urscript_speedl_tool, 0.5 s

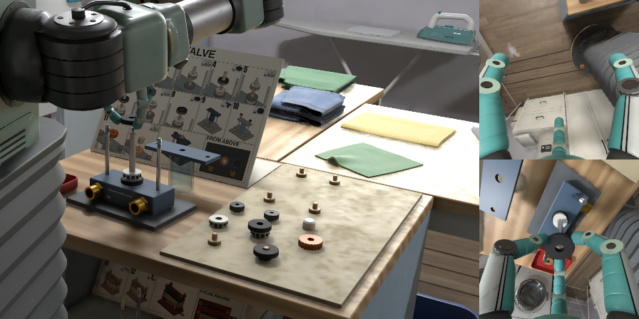R -182 385 1325, 0 100 0, -52 0 -85, 38, tips 0 -26 147, 25 14 147, -22 14 146. L -613 253 1231, 0 100 0, 99 0 -15, 142, tips 0 82 147, 71 -41 147, -71 -41 147. Base. Camera 1429, 2 33 95, 100 -7 0

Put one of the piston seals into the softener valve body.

speedl(in_tool([0.003, -0.001, 0.003, 0.00, 0.00, 0.00]), a=5) # right
rq_move(213) # right
set_thumb([0.000, 0.000, 0.000]) # right
set_index([0.000, 0.000, 0.000]) # right
set_middle([-0.003, -0.003, 0.000]) # right
speedl(in_tool([0.000, 0.001, 0.000, 0.00, 0.00, 0.00]), a=5) # left
rq_move(0) # left
set_thumb([0.000, 0.000, 0.000]) # left
set_index([0.000, 0.000, 0.000]) # left
set_middle([0.000, 0.000, 0.000]) # left
set_base([0.000, 0.000, 0.000])
